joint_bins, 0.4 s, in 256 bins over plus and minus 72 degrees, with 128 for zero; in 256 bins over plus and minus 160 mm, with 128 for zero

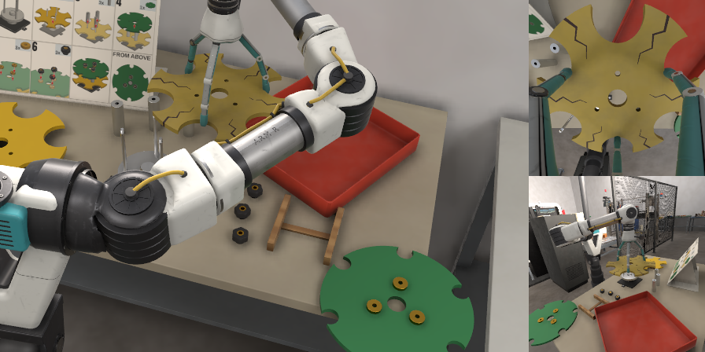R joints 107 49 -88 86 -82 102 -14, 567 -230 227, -1 1 -100, -60 -80 0, 175, tips 0 -98 197, 86 51 197, -86 51 197. Torso joints 297. Base. Camera -632 -438 1140, 73 6 -68, 14 -99 7

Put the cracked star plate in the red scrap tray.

124 129 123 102 122 122 100 251 128 128 128 128 128 128 128 128 128 127 128 128 128
